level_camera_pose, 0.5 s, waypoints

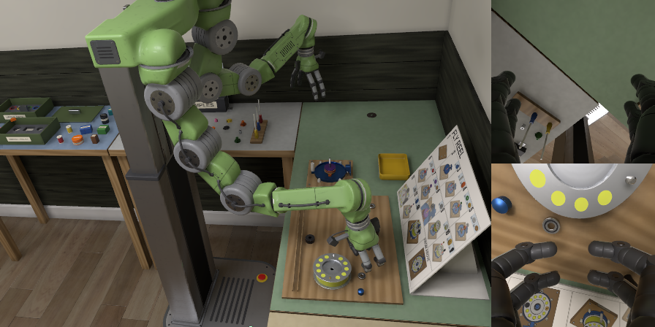R 221 997 892, 19 98 6, -27 -1 96, 31, tips 19 -23 131, 18 23 131, -18 24 131, -18 -23 130. L 146 862 1669, 0 100 0, 54 0 -84, 126, tips 18 74 147, 18 -74 147, -18 -74 147, -18 74 147. Base. Camera 1041, -7 58 81, 99 12 0
R555749473519598506473499596031t500500500i500500500m500500500r500500500 L536716667500600500554500416126t500500500i500500500m500500500r500500500 B500500500

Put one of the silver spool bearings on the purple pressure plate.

R556750466521598506474500597031
